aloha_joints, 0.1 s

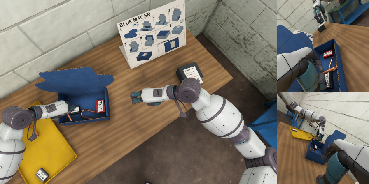R joints 34 58 -7 118 94 -59 -36, 607 -273 173, 18 29 -94, 47 81 34, 59, tips 21 18 153, 30 98 154, 6 98 154. L joints 76 40 -52 95 83 -68 -45, 743 108 101, 12 -2 -99, -12 99 -3, 0, tips 24 -45 133, 27 -69 135, 9 -56 80. Torso joints 467. Base. Camera 406 -161 978, 30 -13 -94, -41 -91 0
[1.323, 0.701, -0.913, 1.656, 1.453, -1.189, -0.784, 0.00, 0.024, -0.045, 0.133, 0.027, -0.069, 0.135, 0.009, -0.056, 0.080, 0.590, 1.018, -0.117, 2.058, 1.639, -1.022, -0.622, 0.50, 0.021, 0.018, 0.153, 0.030, 0.098, 0.154, 0.006, 0.098, 0.154, 0.467, 0.000, 0.000, 0.000]

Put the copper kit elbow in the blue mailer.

[1.359, 0.624, -0.932, 1.583, 1.476, -1.229, -0.885, 0.00, 0.025, -0.048, 0.132, 0.028, -0.066, 0.134, 0.009, -0.056, 0.080, 0.588, 1.017, -0.115, 2.058, 1.641, -1.021, -0.624, 0.50, 0.021, 0.019, 0.153, 0.030, 0.098, 0.154, 0.006, 0.098, 0.154, 0.467, 0.000, 0.000, 0.000]
